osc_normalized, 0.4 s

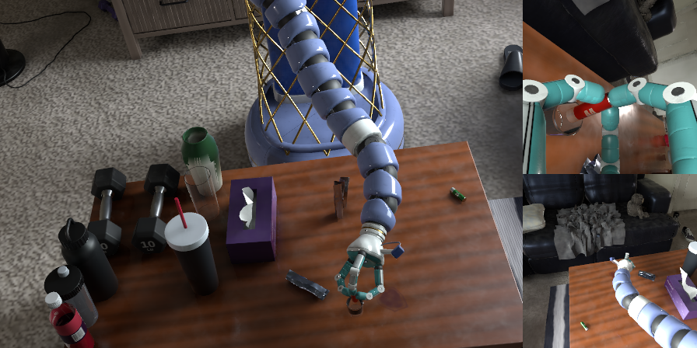R 990 12 88, 88 -42 -24, -26 -83 48, 8, tips 0 -14 131, 7 4 131, -12 7 131. Camera 1875 -18 1404, -70 -9 -71, 2 99 -15

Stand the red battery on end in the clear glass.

[0.000, -0.004, -0.067, 0.000, 0.000, 0.000, 1.00, 0.000, 0.000, 0.000, 0.008, 0.004, 0.010, 0.000, 0.000, 0.000]
